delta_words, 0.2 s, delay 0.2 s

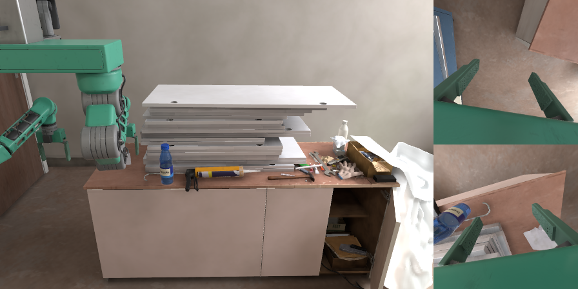R -442 644 1405, 0 100 0, -100 0 -1, 104. L -749 646 1345, 0 100 0, 100 0 1, 104. Base. Camera 817, 0 39 92, 100 0 0

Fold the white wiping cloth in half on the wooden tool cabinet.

R left 11 down 11 away 17 ccw 11 close 40 L right 22 down 16 away 31 tipaway 1 cw 6 close 40 B500500500
